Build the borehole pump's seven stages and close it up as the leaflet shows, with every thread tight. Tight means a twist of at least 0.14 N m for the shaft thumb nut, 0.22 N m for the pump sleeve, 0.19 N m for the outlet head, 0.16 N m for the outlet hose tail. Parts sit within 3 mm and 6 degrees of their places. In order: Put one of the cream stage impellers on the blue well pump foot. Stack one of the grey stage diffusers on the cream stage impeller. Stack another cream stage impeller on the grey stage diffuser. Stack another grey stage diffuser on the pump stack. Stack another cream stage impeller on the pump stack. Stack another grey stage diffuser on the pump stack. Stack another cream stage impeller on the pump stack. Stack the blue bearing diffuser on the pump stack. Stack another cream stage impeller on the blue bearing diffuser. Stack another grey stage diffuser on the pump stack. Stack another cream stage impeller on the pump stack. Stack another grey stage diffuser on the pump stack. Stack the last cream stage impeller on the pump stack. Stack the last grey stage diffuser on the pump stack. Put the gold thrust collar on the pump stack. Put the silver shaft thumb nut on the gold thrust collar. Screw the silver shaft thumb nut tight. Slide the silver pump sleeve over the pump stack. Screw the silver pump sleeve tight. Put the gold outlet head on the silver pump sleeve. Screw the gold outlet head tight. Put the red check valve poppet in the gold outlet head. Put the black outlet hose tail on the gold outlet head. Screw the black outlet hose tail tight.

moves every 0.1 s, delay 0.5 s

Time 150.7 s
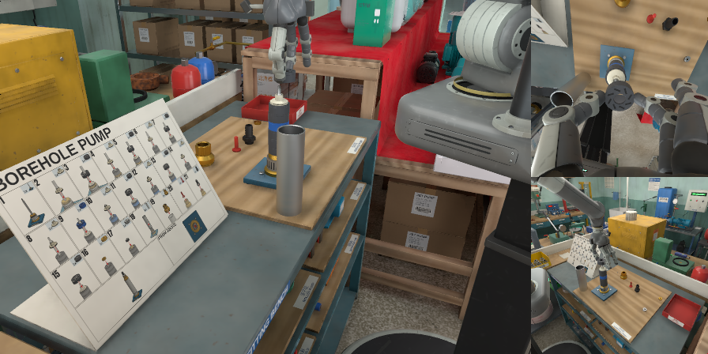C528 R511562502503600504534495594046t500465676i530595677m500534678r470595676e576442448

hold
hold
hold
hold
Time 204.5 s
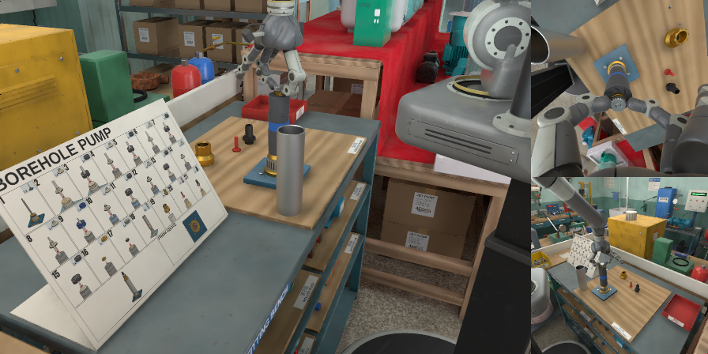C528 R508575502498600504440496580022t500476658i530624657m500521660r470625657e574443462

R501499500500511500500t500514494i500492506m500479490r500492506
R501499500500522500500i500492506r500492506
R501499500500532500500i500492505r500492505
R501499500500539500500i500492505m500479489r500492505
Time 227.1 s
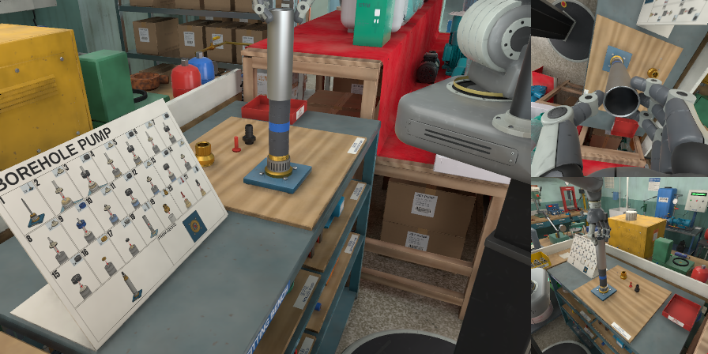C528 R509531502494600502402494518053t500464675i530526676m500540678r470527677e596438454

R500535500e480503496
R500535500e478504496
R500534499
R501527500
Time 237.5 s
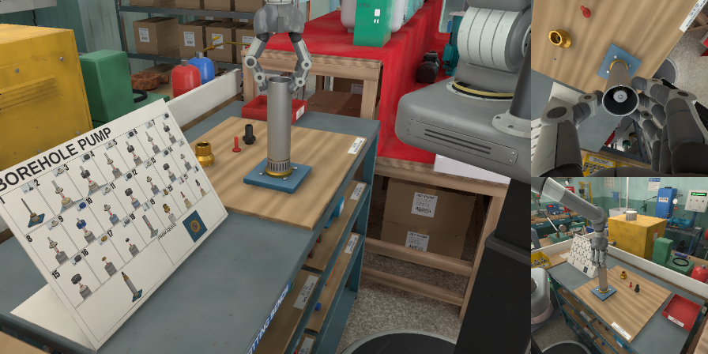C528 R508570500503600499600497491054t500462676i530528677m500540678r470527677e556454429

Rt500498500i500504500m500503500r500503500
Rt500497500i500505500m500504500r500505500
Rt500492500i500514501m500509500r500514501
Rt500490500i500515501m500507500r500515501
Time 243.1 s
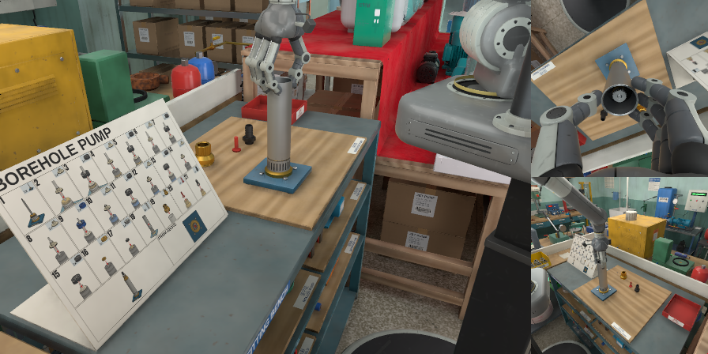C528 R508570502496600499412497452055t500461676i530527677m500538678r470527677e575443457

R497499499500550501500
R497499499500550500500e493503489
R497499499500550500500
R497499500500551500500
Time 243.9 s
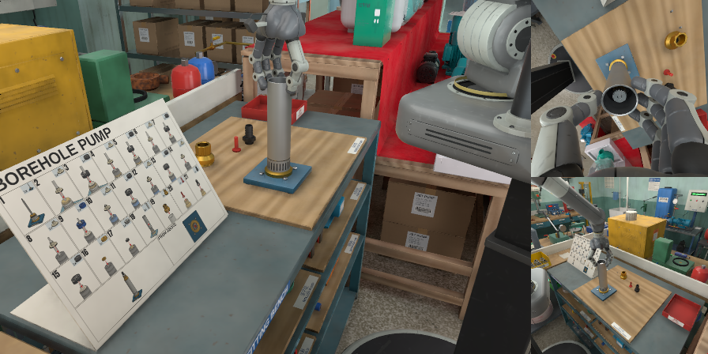C528 R509570502499600503448497585055t500461676i530527677m500538678r470527677e572444450

R499500501500555500500e484509480
R499499501500555500500
R500499502500554500500
R500499502500554500500
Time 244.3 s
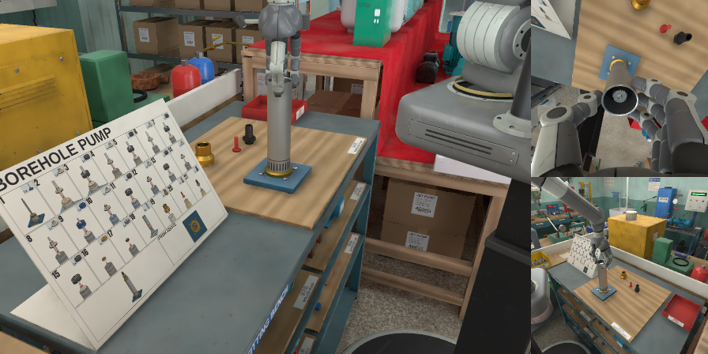C528 R510570501502600503526497596055t500461676i530527677m500539679r470527677e568445445

R500499501501554500500
R501499501501552500500
R501500501500544500500
R501500500500533500500t500509498m500491498
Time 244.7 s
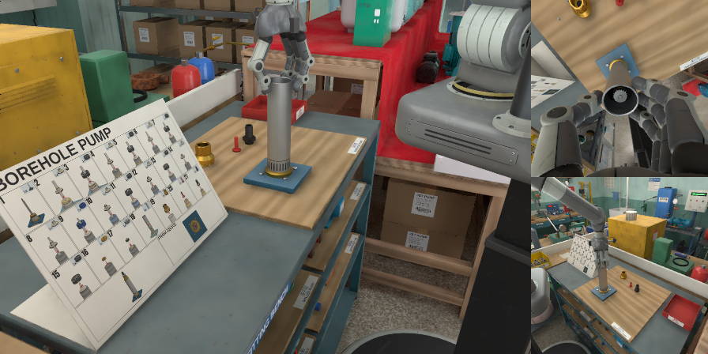C528 R509570500504600500589496545055t500462676i530528677m500539679r470527677e562449436

R501499500500518500500t500503500i500499500m500497500
Rt500499500i500501500m500501500r500501500
Rt500498500i500503500m500502500r500502500
Rt500497500i500504500m500503500r500504500
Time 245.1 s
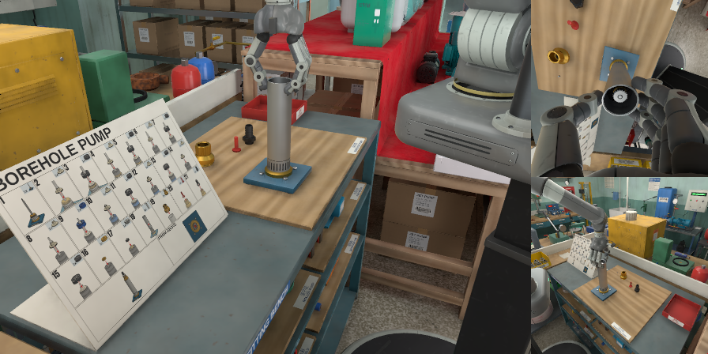C528 R508570500503600498594496467055t500462676i530528677m500539679r470527677e553457426

R501500500t500496500i500505500m500504500r500505500
R501500500500497500500t500490500i500515501m500509500r500516501
R500500500500487500500i500514501m500505500r500515501
R500500500500474500500t500496500m500502500
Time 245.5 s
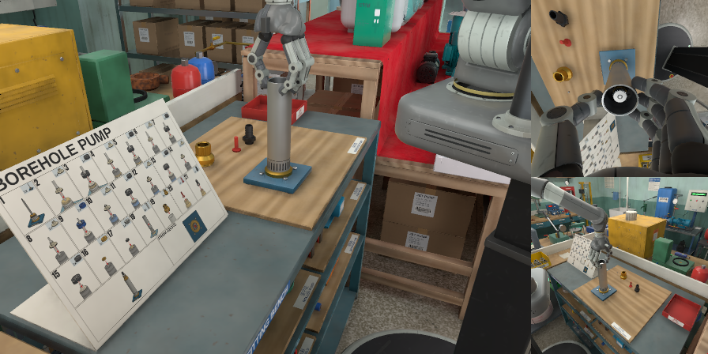C528 R508570500503600497584496446057t500460676i530528677m500540679r470527677e549461422

R501499501500462500500i500505500m500499499r500505500
R501499500500454500500
R500500500500451501500
R500500500500451501500
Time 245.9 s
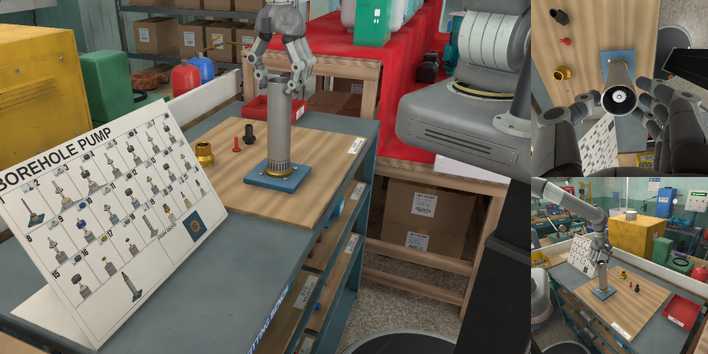C528 R508570500503600497587496450070t500453676i530539678m500547679r470538678e550460422

R500499501500451500500
R500499501500450500500
R500500500500450500500
R500500500500451500500
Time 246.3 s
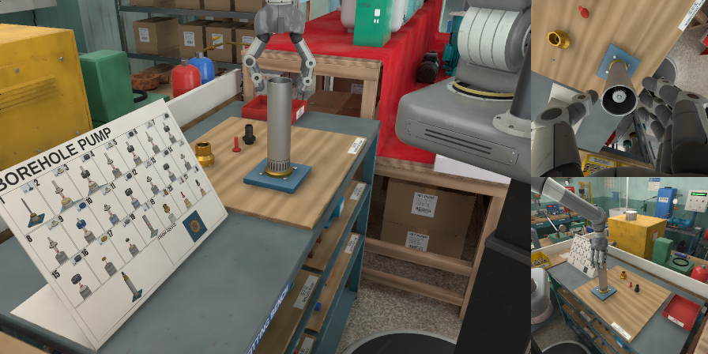C528 R509570500504600499599496510073t500451676i530546678m500546678r470546678e556454429

R500500500500451500500
R500500500500451500500e509495511
R500499500500451500500
R500500500500452500500t500504499i500496500m500496500r500496500
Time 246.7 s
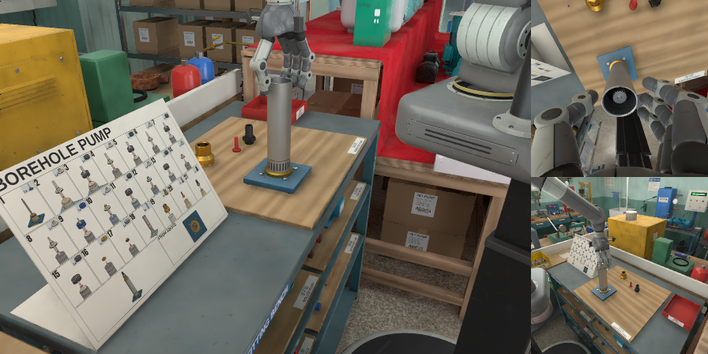C528 R509570501503600502564497577073t500451676i530546678m500546678r470546678e564448439

R500500501500460500500t500512499i500488500m500488500r500488500
R500500500500471500500t500512500i500488500m500488500
R499499499500484500500t500512500i500488500m500488500r500488500
R500499500t500498500i500488500m500501500r500488500
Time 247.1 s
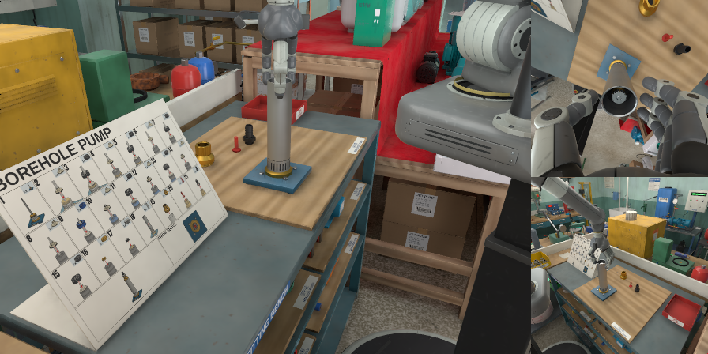C528 R509570501501600504492497600073t500451676i530546678m500546678r470546678e569445446

Ri500489500m500500499r500489501
Rt500506499i500501500m500496499r500502500
R500500500500503500500t500513498i500502499m500493499r500503499
R500500500500513500500t500519496i500499498m500491499r500500498
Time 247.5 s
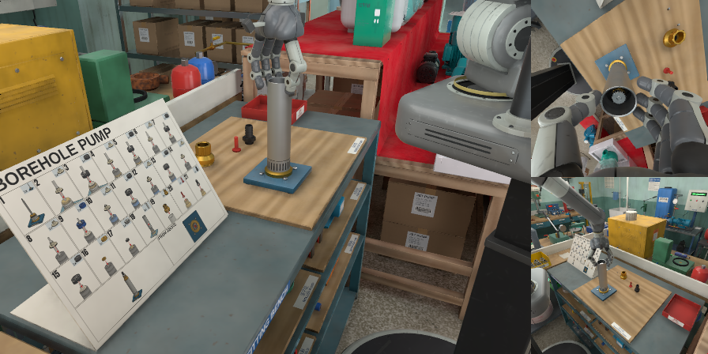C528 R509570502499600504444496583057t500458676i530537678m500538678r470537678e572443450

R500500501500526500500t500519495i500496498m500489498r500496498
R499500502500538500500t500519496i500495499m500487498r500495499e493503490
R499500502500547500500m500485497
R500500502500550500500t500519495
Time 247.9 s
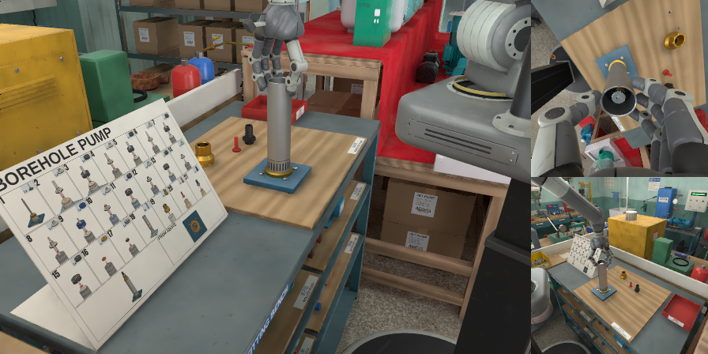C528 R509570502499600504441496581056t500459676i530528678m500538678r470528678e572443450

R500500502500550500500r500496499
R501500501500551500500e487507484
R501500501500551500500
R501500501500551500500
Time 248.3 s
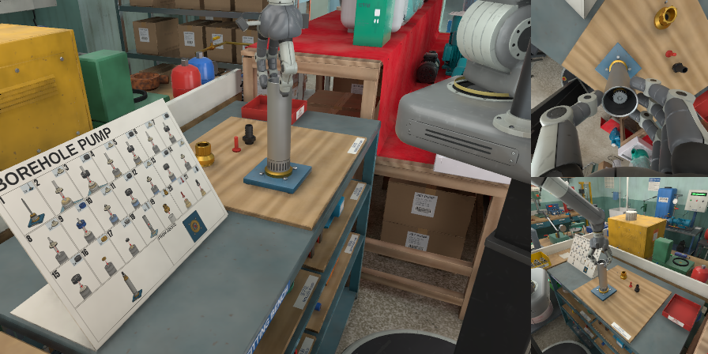C528 R509570501500600504482496598054t500462676i530525676m500539678r470527677e571444448

R502500500500551500500
R502500500500550500500e483512478
R502500499500550500500
R502500499500550500500
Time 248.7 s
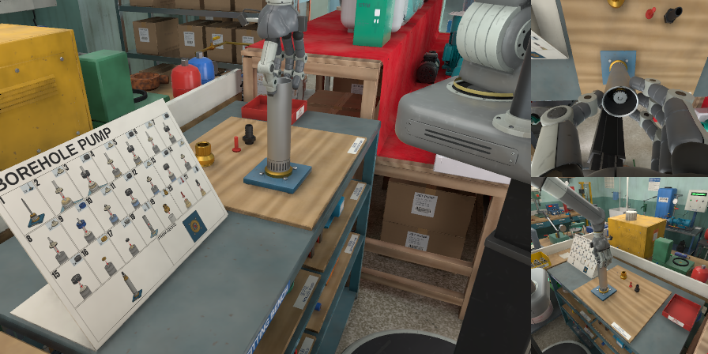C528 R509570501503600503556496583054t500462676i530525677m500539678r470527677e566446442

R502500499500548501500
R501500498500540501500
R501500498499530500500t500513497m500488498r500497499
R500500498499516500500t500505499i500499500m500496500r500499500
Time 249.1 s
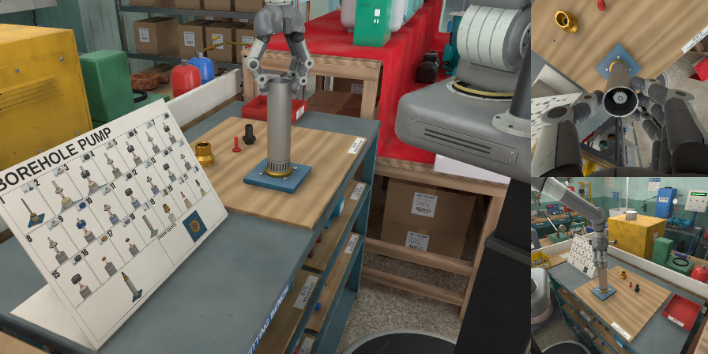C528 R509570501504600500598496519054t500462676i530525677m500539678r470527677e559451433

Rt500499500i500501500m500501500r500501500
Rt500498500i500502500m500502500r500502500
Rt500497500i500504500m500503500r500504500
Rt500497500i500505500m500504500r500505500
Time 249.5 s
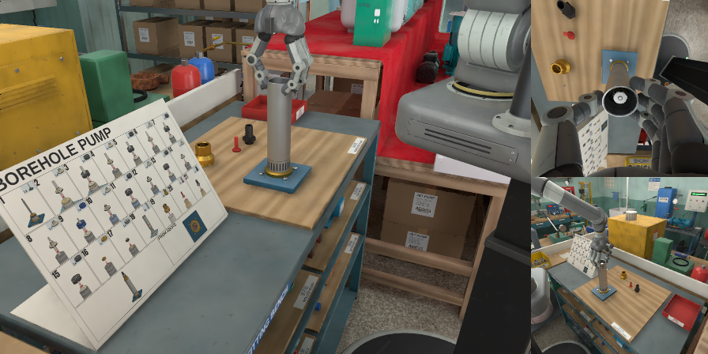C528 R508570501503600498589497454054t500462676i530524677m500539678r470527677e551458424

R501500499500498500500t500489500i500520501m500510500r500516501
R501500500500487500500i500519501m500506500r500515501
R500500500500473500500t500495500i500513501m500502500
R500500501500461500500r500505500
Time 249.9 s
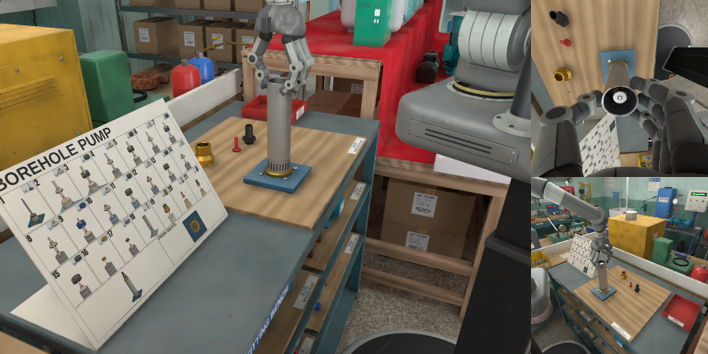C528 R508570500502600497584497447058t500459676i530526677m500541679r470528677e549460423

R501500501500453500500t500501500
R501500501500450500500
R500499501500450500500
R499499500500450501500
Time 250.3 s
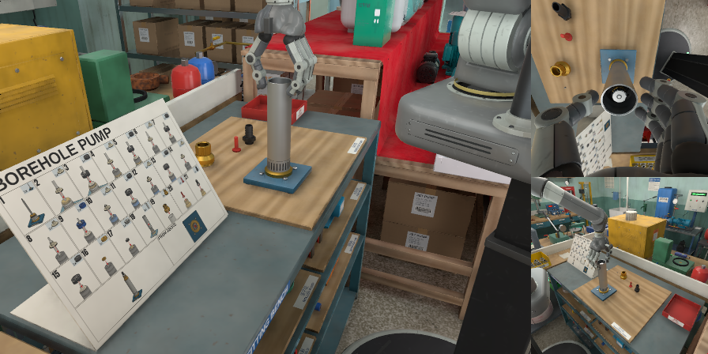C528 R508570500503600498591496459075t500451676i530544678m500548679r470543678e550459423

R499500500500449501500
R500500501500450500500
R500500500500450500500
R500500500500450500500
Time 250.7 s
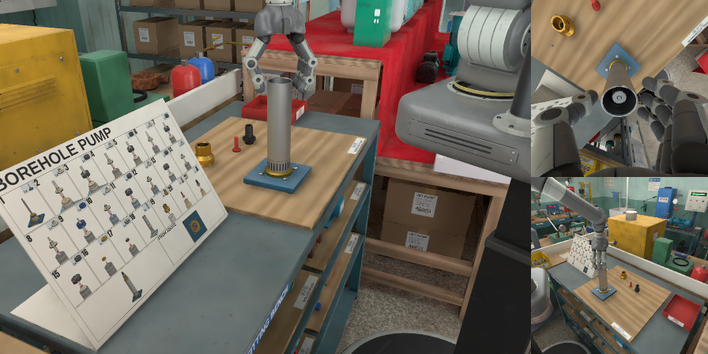C528 R509570500504600500595496530074t500451676i530546678m500548679r470546678e558452433

R501499500500449500500
R500499500500450500500e509497510
R499500500500451500500t500504500i500496500m500496499r500496500
R500500500500459500500t500512500i500488500m500488499r500488500
